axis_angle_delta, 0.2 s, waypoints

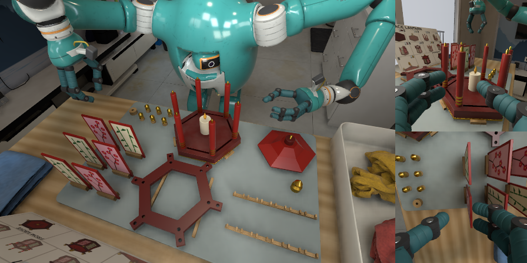R 509 -172 1032, 0 1 -100, 100 0 0, 30, tips 0 -24 145, 12 22 147, -12 23 146. L 330 291 935, 50 -86 0, -86 -50 0, 40, tips 0 29 145, 12 -28 146, -12 -28 146. Base. Camera 824 260 1340, -62 -27 -74, -33 94 -7

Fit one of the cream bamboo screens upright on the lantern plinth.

right position: 0.0 0.0 0.0; gripper: 3.0; thumb: 0.0 0.0 0.0; index: 0.0 0.0 0.0; middle: 0.0 0.0 0.0
left position: -0.8 0.2 0.0; rotation: -0.29 -0.31 -0.91 0.1; gripper: 3.9; thumb: 0.0 0.1 0.0; index: 0.0 0.0 0.0; middle: 0.0 0.0 0.0
base: 0.7 -0.1 0.0
